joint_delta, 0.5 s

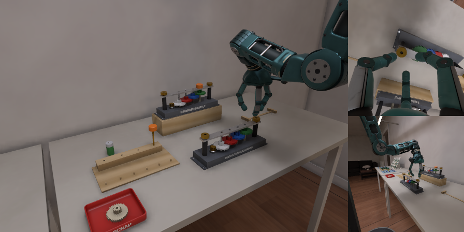R joints -5 8 98 -42 -107 -93, 416 -44 941, 0 0 -100, 7 100 0, 46, tips 0 -31 153, 27 16 152, -27 16 152. Torso joints 836. Base. Camera -151 546 1257, 83 -39 -40, -44 -90 -3

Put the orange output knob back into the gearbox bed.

R401505521506549402501t500500500i500500499m500500500 B500500500
